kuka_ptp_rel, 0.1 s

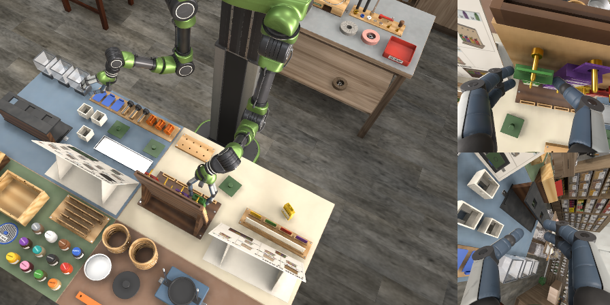R joints 40 -6 126 0 -100 0, 444 -526 1057, 66 -55 -50, 38 -32 86, 32, tips 0 -25 145, 12 23 146, -12 24 147. L joints 6 13 107 39 -89 89, 639 208 1055, 52 7 -85, 11 -99 -2, 60, tips 0 39 145, 12 -39 147, -12 -37 146. Torso joints 726. Base. Camera 1207 522 2602, -46 -18 -87, -48 87 8

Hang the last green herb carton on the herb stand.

R: GRIP(31.8)
L: PTP_REL {A1 -0.09, A2 -1.30, A3 2.15, A4 -0.32, A5 -0.38, A6 0.94}
L: GRIP(54.6)
L: SET_thumb({thumb_x 0.0, thumb_y -4.6, thumb_z 0.0})
L: SET_index({index_x 0.0, index_y 3.0, index_z -1.0})
L: SET_middle({middle_x 0.0, middle_y 5.2, middle_z 0.0})
